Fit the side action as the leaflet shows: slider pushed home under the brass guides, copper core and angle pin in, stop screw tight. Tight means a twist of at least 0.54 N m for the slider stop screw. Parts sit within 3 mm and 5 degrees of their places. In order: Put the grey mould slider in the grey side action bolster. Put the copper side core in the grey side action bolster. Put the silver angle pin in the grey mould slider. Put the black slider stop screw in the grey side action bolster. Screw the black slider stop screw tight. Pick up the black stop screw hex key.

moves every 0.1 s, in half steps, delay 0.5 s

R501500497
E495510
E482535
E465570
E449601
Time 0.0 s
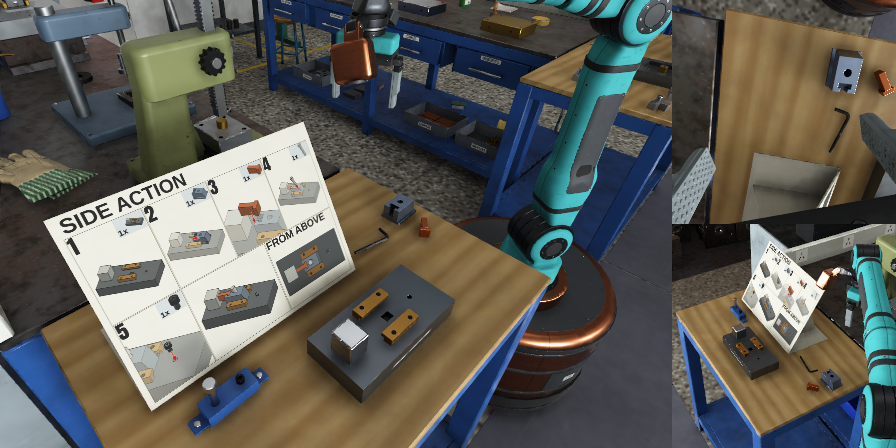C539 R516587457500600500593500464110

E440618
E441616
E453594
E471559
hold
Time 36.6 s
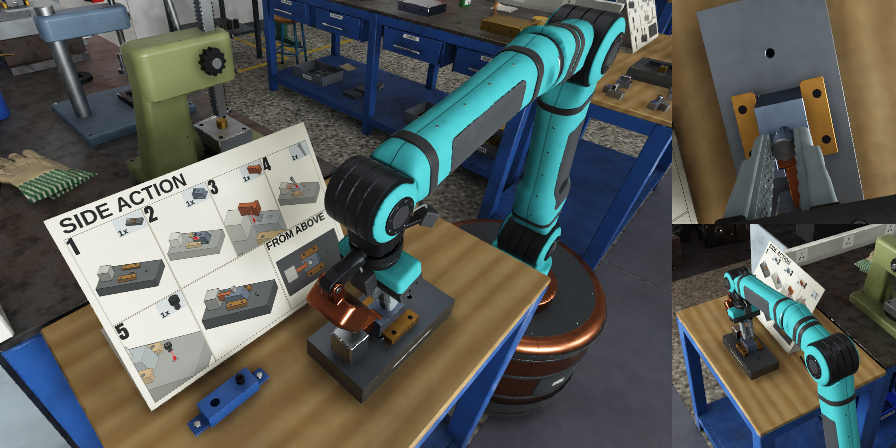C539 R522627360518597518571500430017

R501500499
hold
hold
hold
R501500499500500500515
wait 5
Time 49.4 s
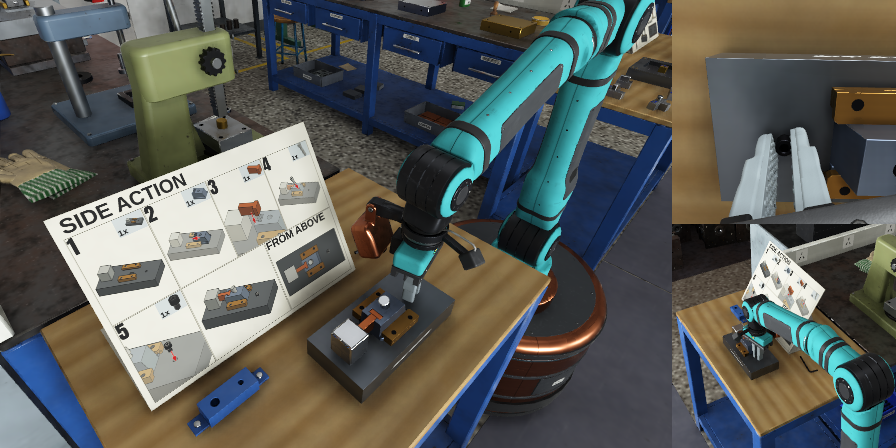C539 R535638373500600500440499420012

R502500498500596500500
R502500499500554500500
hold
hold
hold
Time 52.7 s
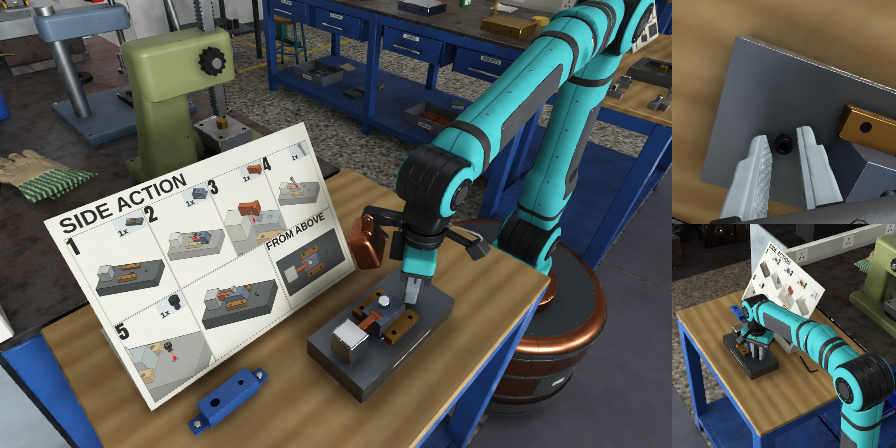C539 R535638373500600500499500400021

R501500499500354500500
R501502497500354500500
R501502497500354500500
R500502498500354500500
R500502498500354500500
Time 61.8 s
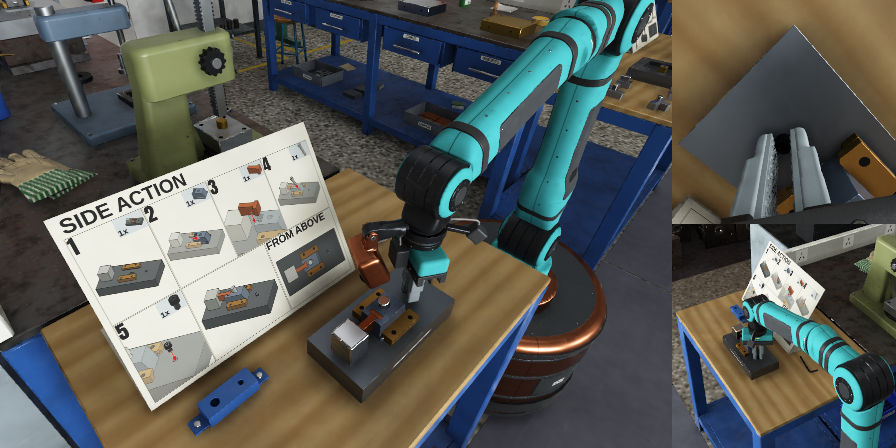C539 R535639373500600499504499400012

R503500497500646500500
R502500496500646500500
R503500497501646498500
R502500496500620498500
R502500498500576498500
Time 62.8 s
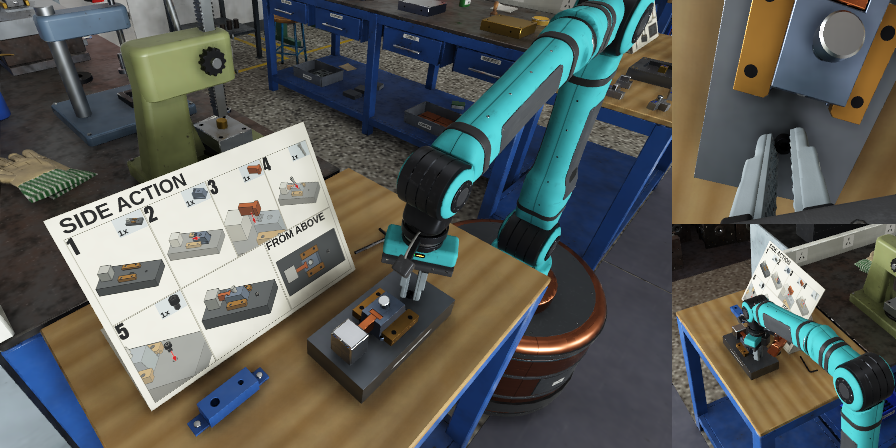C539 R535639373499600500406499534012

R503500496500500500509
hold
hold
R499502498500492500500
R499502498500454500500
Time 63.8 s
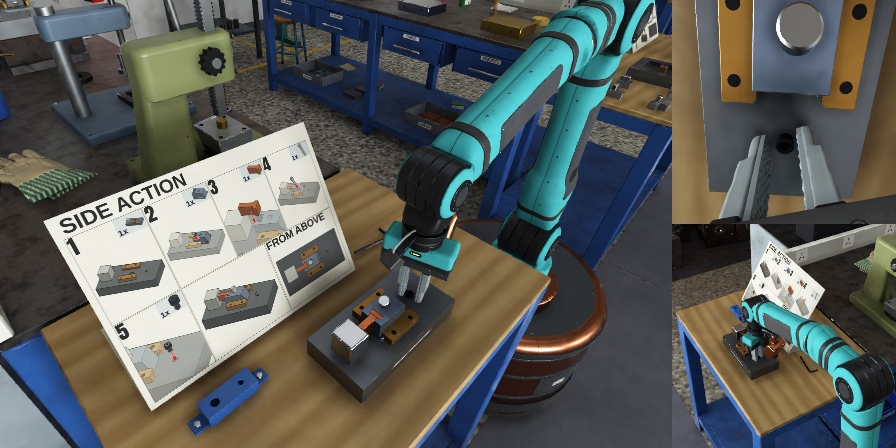C539 R535639373500600500411500546021

R503502499499354502500
R501502498502354501500
R501502499501354501500
R500502497501354502500
R501500497500354500500
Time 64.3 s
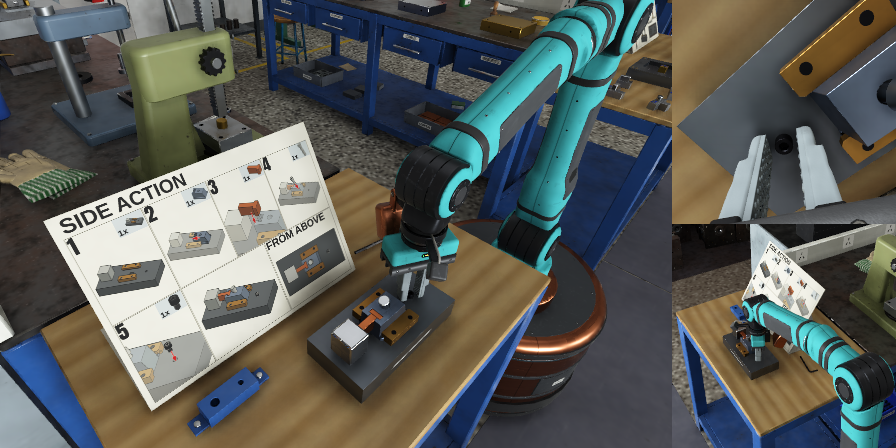C539 R535638373500600500413500450021

R502500498500354500500
R500500498500356500500
R500502498500356500500
R501502498500354500500
R501502498500354500500
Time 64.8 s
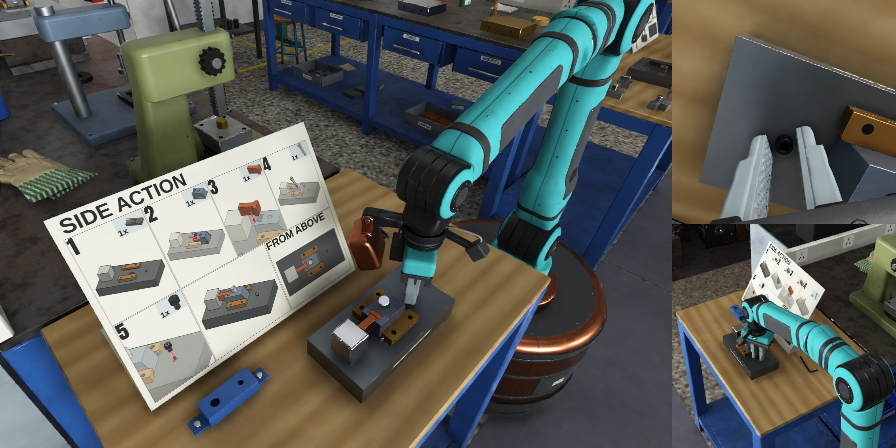C539 R535639373500600500489500401021

R501502499500354500500
R501500497500354500500
R501500497500354500500
R502500496500354500500
R500502498502356500500
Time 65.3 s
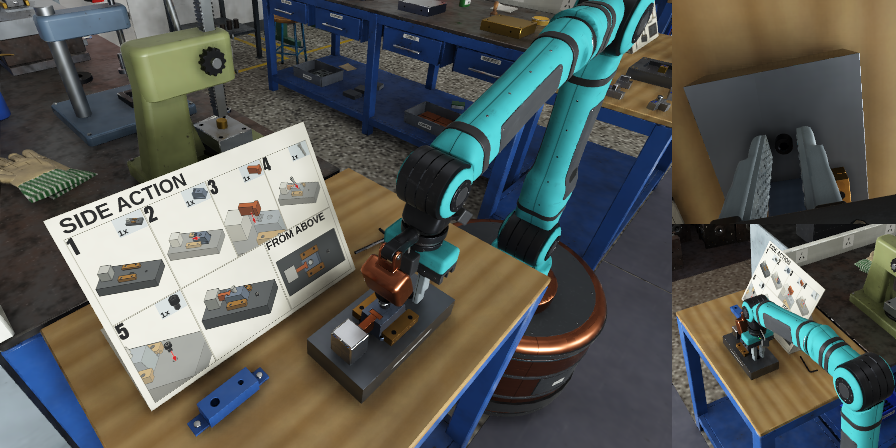C539 R535639373500600500580500440021

R501502498502356501500
R501502498502354501500
R500502497500362500500
R500502497500400500500
R501502497502454499479
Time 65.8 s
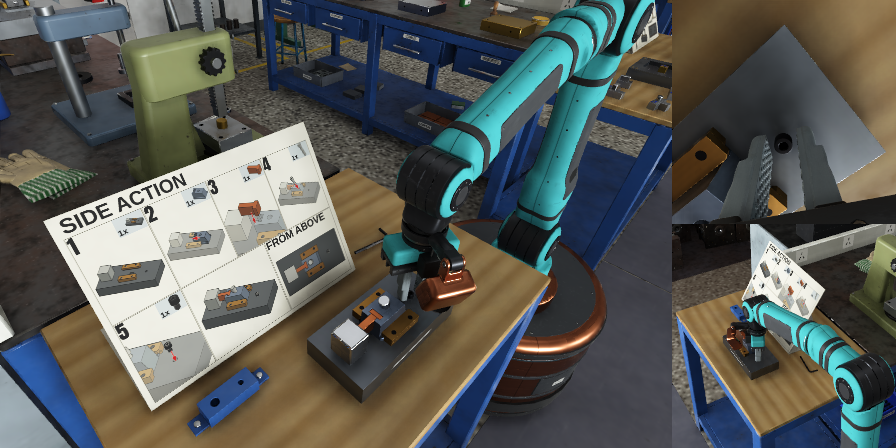C539 R535638373500600500592501540021

R501502498502528499500
R501500498500588500500
R501502498500626500500
R501502497500640500500
R501502497500644500500
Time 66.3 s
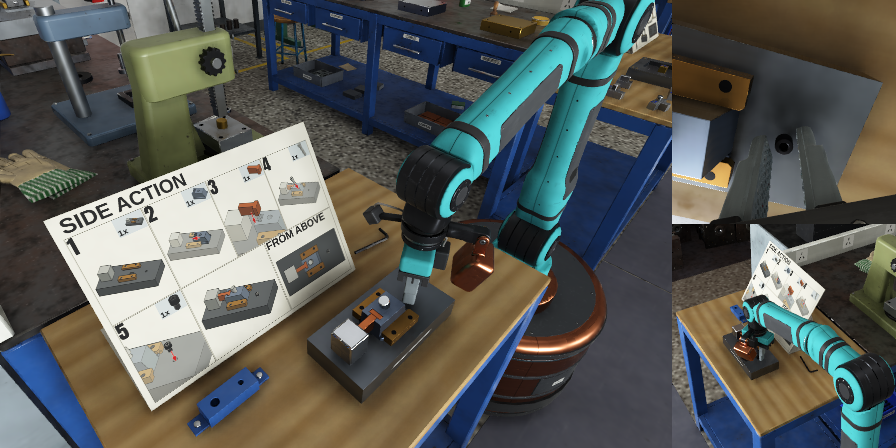C539 R535639373499600499523501597015

R501500499499646499500
R501500498498646499500
R501500498500646500500
R500500498500646500500
R502500498500646500500
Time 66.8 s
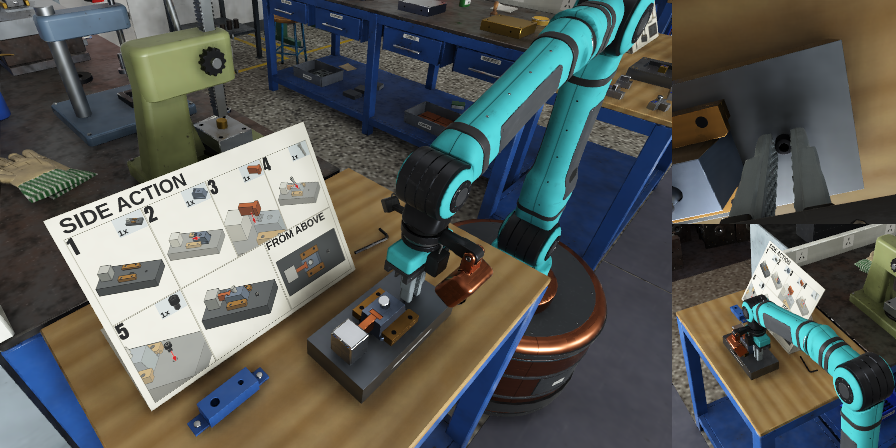C539 R535639373500600500585500553012

R501500498501646502500
R501500497501646502500
R500500497500646500500
R501500498500646500500
R501500498500646500500
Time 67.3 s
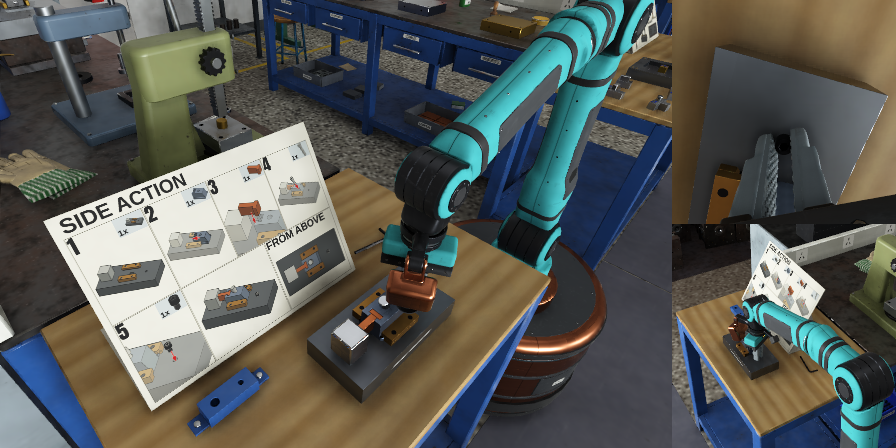C539 R535639373500600500588499453012

R500500498500646500500
R502500498500646500500
R502500498502646500500
R501500497502644499500
R502500496502644499500
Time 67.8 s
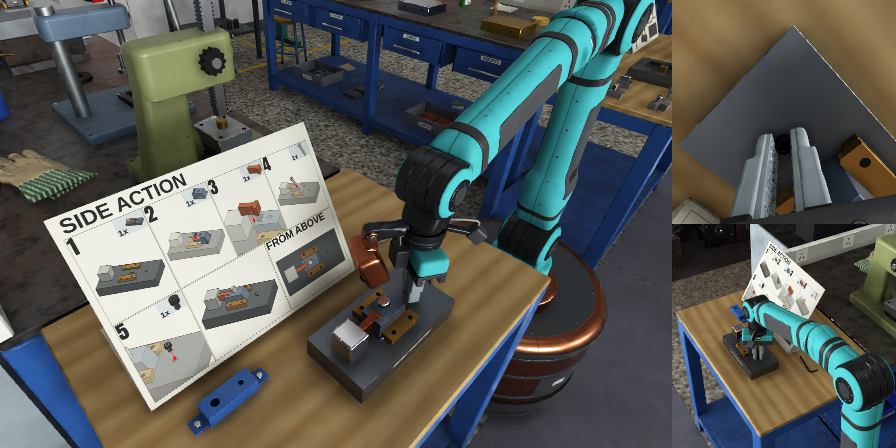C539 R535639373500600499514499401012

R503500497500646500500
R502500497500646500500
R501500498498646499500
R502500498500638498500
R502498498500600498500
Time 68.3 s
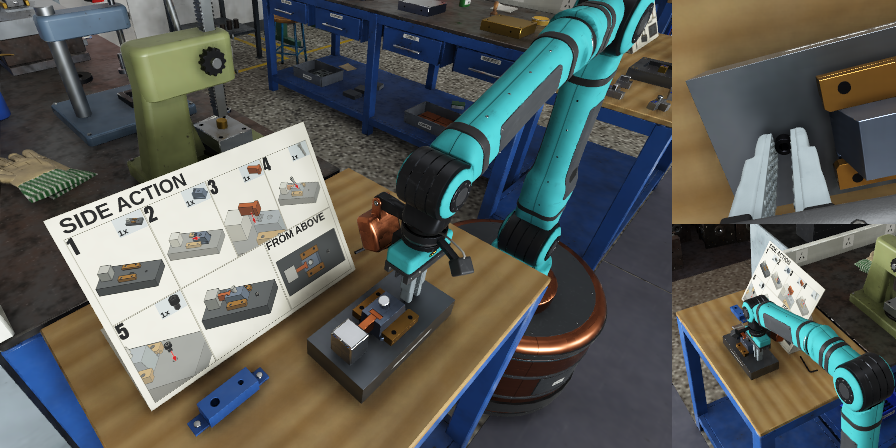C539 R535639373499600500416499446012

hold
hold
hold
hold
hold
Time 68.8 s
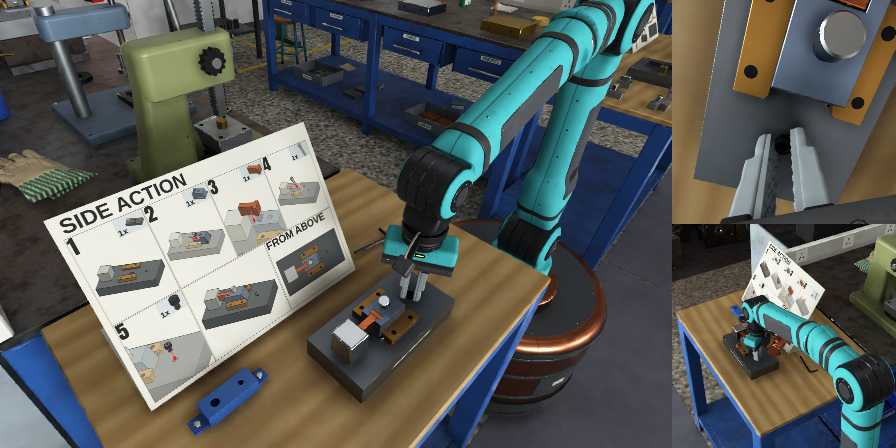C539 R535639373499600500406499535012

R501498497500500500515
R501498497500500500509
R501500497
hold
R501504497500476500500
R502502499500434500500
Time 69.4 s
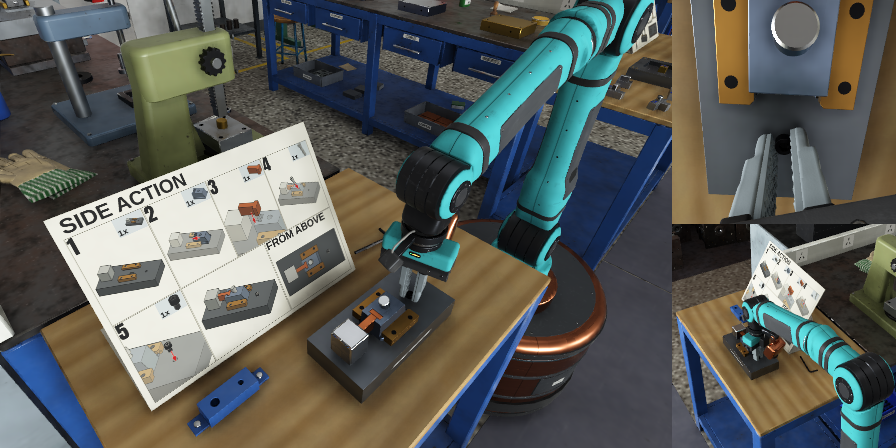C539 R535639373500600500412500548012

R502502499500392500500
R501502497500368500500
R502502498500360500500
R502502498500360502500
R502500498502358502500
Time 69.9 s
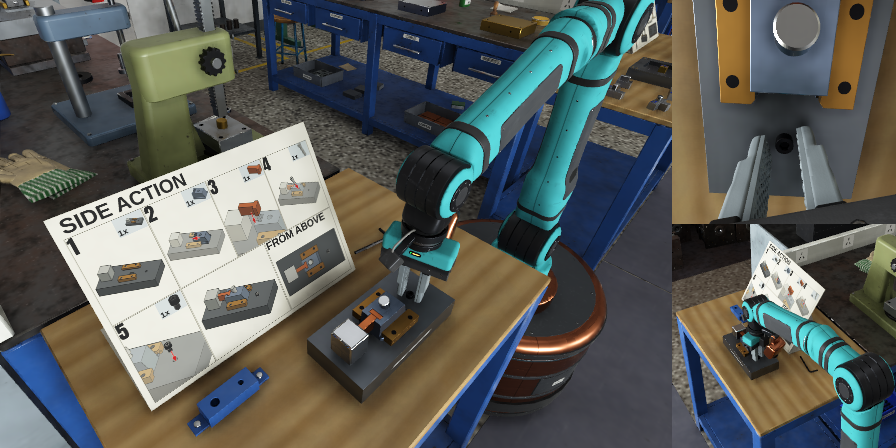C539 R535639373500600500411500546021

R501500498501358503500
R501500496502358501500
R500500497500358500500
R501500497500358500500
R502502499500358500500
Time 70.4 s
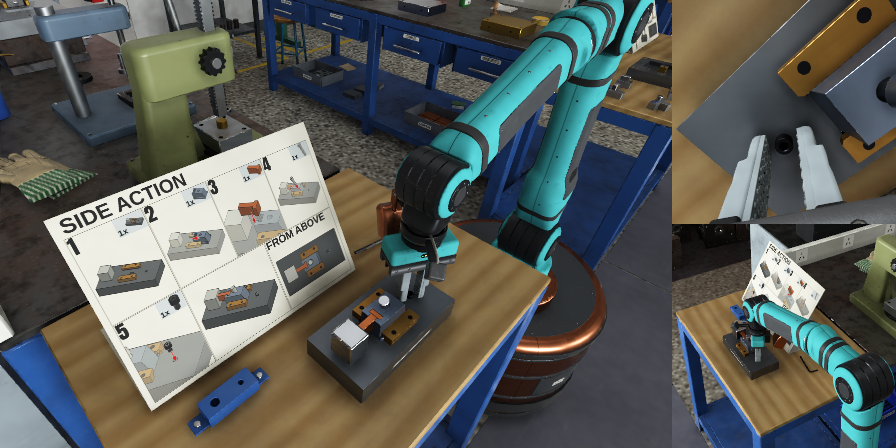C539 R535639373500600499407500462021

R502502498500358500500
R502502498500360500500
R500502498500360500500
R501502498500358500500
R501502498500358500500
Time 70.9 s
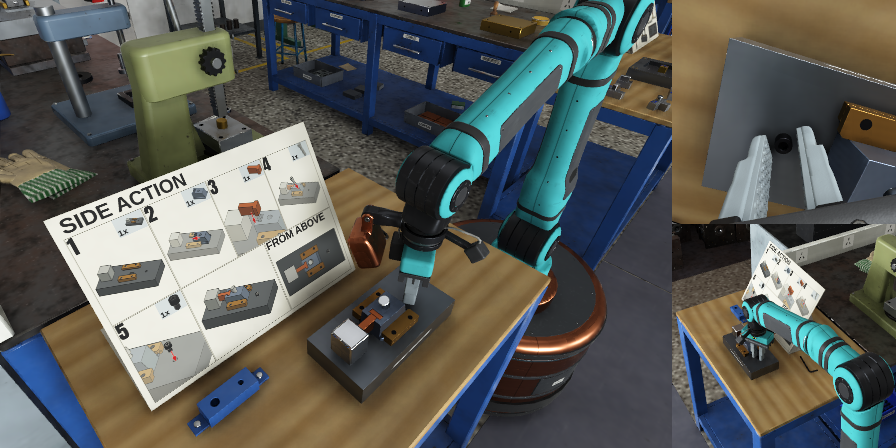C539 R535639373500600500494500400021

R500500497500358500500
R501500497500358500500
R501500497500358500500
R502502498500358500500
R502502498500358500500
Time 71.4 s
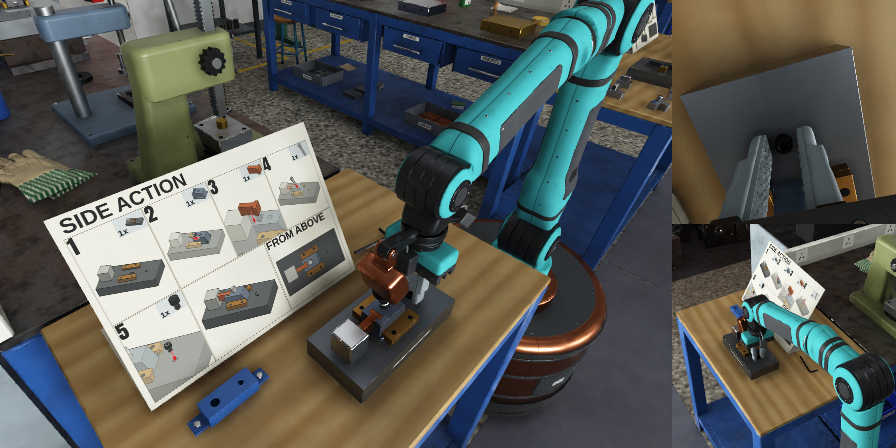C539 R535639373500600500575500434021

R501502498500358500500
R501502498500360500500
R500502497500384500500
R500502497500426500500
R501502497500490500479
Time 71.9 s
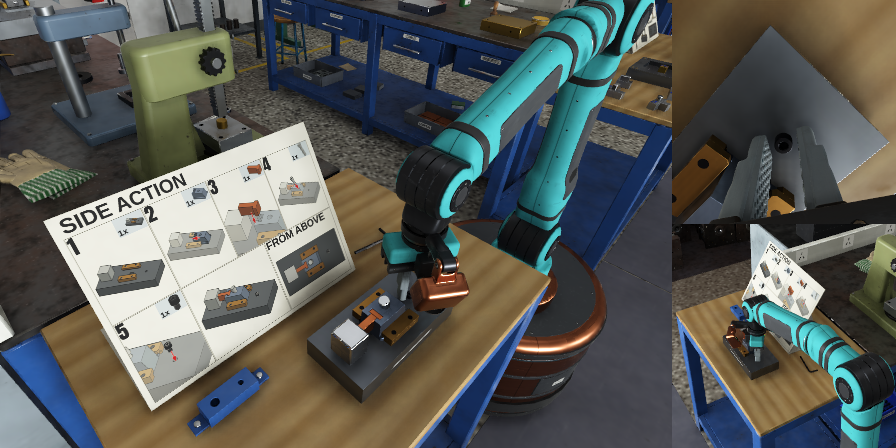C539 R535639373500600500596500529021

R501502497500558500500
R501502497502608499500
R501502497502632499500
R500502497500640500500
R500502497500642500500
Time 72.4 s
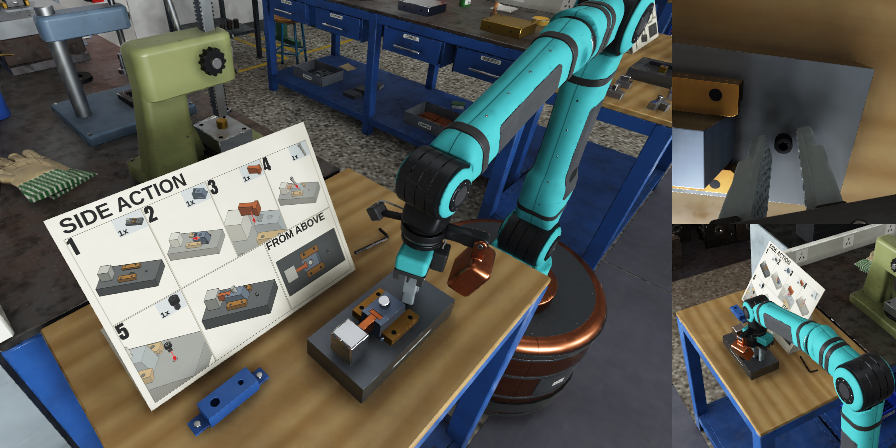C539 R535639373500600499538501593021

R501502498500642500500
R501502498500642500500
R501502496500642502500
R502502498500642502500
R501502498500640500500
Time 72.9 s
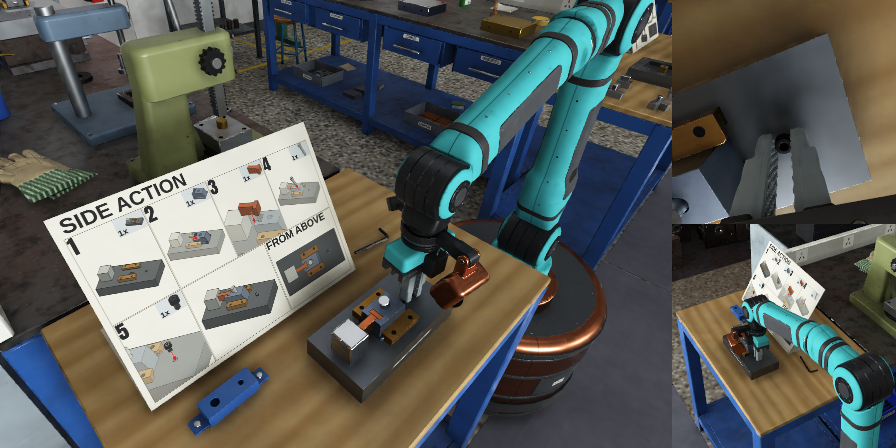C539 R535639373500600500586500551012

R501502497500640500500
R500502497500642500500
R501502498500642500500
R502502496500642500500
R501500496500642500500
